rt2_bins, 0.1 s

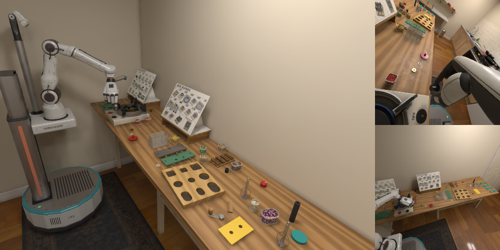R 464 -263 166, 1 -2 -100, -33 -94 1, 14, tips 21 43 176, 22 92 178, 9 64 89, -14 60 79, -31 59 72. Base. Camera 11 -1862 748, 54 74 -41, 82 -57 5

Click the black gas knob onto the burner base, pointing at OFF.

0 128 144 126 128 128 118 255 128 128 128 128 128 128 128 128 128 128 128 128 128 128 128 128 128 128
